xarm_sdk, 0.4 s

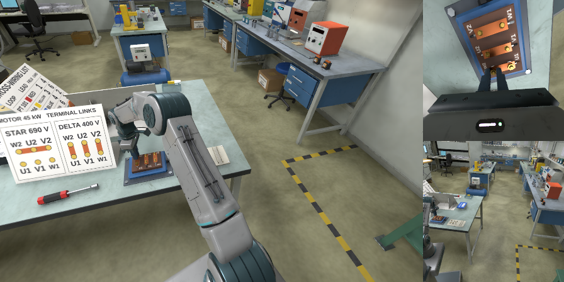R 692 95 73, 1 1 -100, -89 46 0, 12. Base. Camera -5 108 722, 63 -38 -68, -51 -86 0
arm.set_servo_cartesian([691.9, 95.0, 72.6, -179.8, 0.6, -117.4])
arm.set_gripper_position(94)
base.move(0.0, 0.0, 0.0)

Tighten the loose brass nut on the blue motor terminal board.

arm.set_servo_cartesian([690.4, 93.9, 72.4, -180.0, -0.1, -173.0])
arm.set_gripper_position(57)
